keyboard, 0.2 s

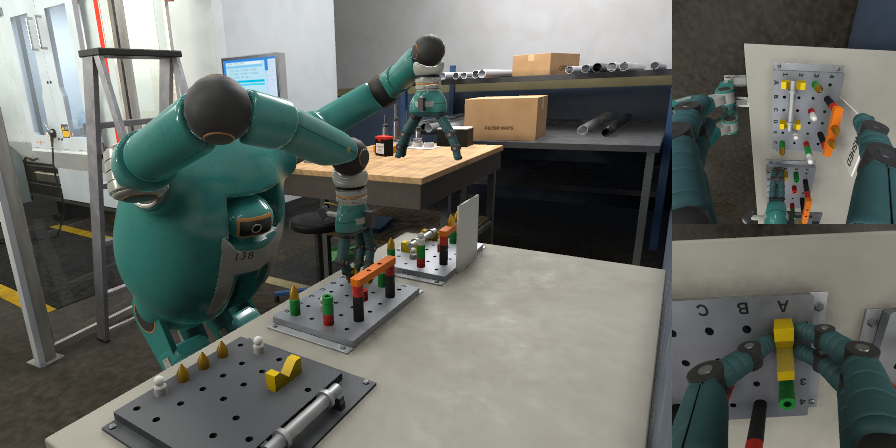R 24 361 908, 2 100 2, 57 -3 82, 16, tips 0 -17 145, 12 16 147, -12 16 147. L 217 164 1176, 0 100 0, 82 0 -58, 126, tips 0 75 145, 12 -74 147, -12 -74 147. Base. Camera 390, -1 27 96, 100 4 0

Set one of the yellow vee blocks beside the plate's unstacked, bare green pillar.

R> z5 thumb 0 -1 0 middle 0 1 0
